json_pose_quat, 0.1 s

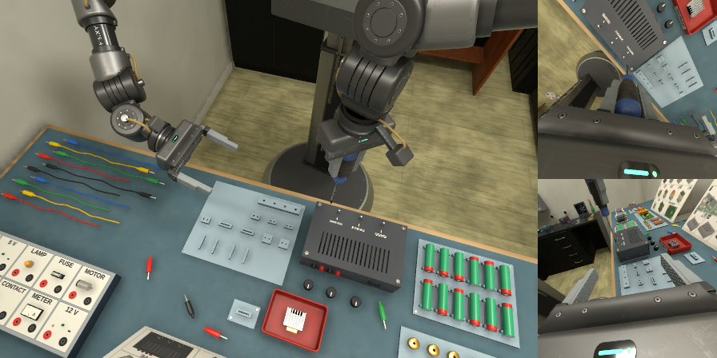R 513 -86 167, -11 96 -25, 99 12 0, 110. L 433 152 239, 0 0 -100, 76 -66 0, 29. Base. Camera 777 200 719, -45 -28 -85, -50 86 -2
{"right": {"position": [0.513, -0.086, 0.167], "rotation": [0.457, -0.527, -0.590, -0.405], "gripper": 0.110}, "left": {"position": [0.433, 0.152, 0.239], "rotation": [0.000, -0.910, -0.415, -0.001], "gripper": 0.029}, "base": [0.000, 0.000, 0.000]}

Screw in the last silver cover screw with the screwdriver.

{"right": {"position": [0.512, -0.086, 0.167]}, "left": {"position": [0.437, 0.134, 0.235], "rotation": [0.001, -0.885, -0.466, -0.001], "gripper": 0.000}}
